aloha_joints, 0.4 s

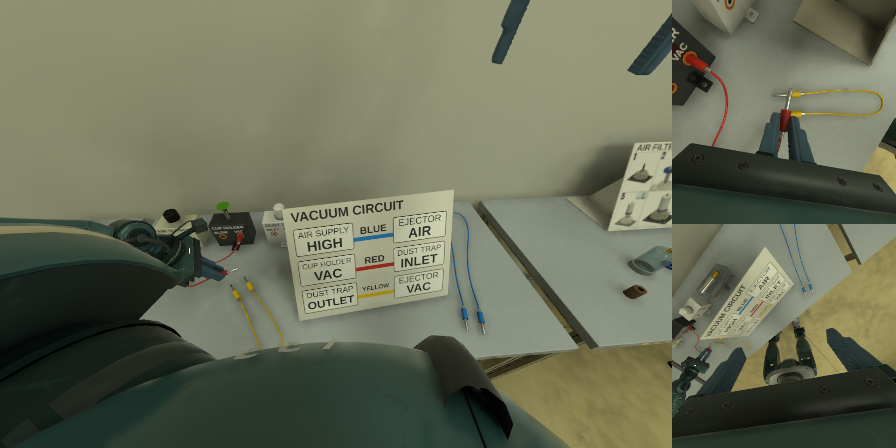R joints 147 8 -126 64 -31 100 -138, 451 -69 562, 0 0 -100, 0 -100 0, 110. L joints 58 109 -102 118 -80 28 -45, 267 440 97, 32 -27 -91, -66 -75 -1, 13. Torso joints 494. Base. Head 24 46. Camera 103 33 603, 64 28 -72, 40 -92 0
[1.017, 1.894, -1.773, 2.068, -1.402, 0.493, -0.794, 0.11, 2.570, 0.145, -2.193, 1.119, -0.544, 1.740, -2.408, 1.00, 0.494, 0.000, 0.000, 0.000, 0.415, 0.799]

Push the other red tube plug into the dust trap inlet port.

[0.996, 1.807, -1.719, 2.162, -2.045, 0.500, 0.260, 0.00, 2.570, 0.143, -2.193, 1.113, -0.544, 1.744, -2.410, 1.00, 0.493, 0.000, 0.000, 0.000, 0.414, 0.797]
